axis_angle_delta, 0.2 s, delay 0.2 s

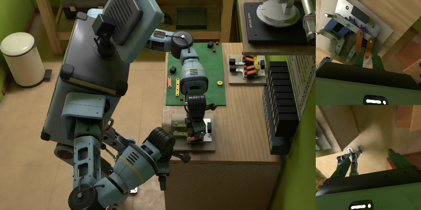R 329 -383 221, 0 0 -100, 0 -100 0, 110. L 449 -96 75, 0 0 -100, 34 -94 0, 23. Base. Camera 417 -1182 1563, -7 64 -76, 100 5 -5

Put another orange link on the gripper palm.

right position: 0.0 0.0 0.0
left position: -2.8 8.1 2.5; rotation: 0.00 -0.01 1.00 16.5; gripper: 2.7
base: 0.0 0.0 0.0
